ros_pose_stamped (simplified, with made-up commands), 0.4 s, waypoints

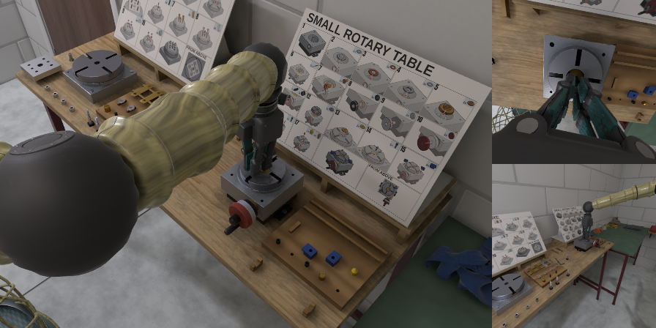R 696 -539 985, 0 1 -100, -22 -98 -1, 9. Base. Camera 181 -946 1650, 53 45 -71, 65 -76 0
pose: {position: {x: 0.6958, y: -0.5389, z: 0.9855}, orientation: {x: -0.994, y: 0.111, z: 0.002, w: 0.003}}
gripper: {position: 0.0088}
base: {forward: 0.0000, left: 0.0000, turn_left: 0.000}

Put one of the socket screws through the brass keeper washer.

pose: {position: {x: 0.6951, y: -0.5360, z: 0.9863}, orientation: {x: -0.994, y: 0.111, z: 0.001, w: 0.001}}
gripper: {position: 0.0000}
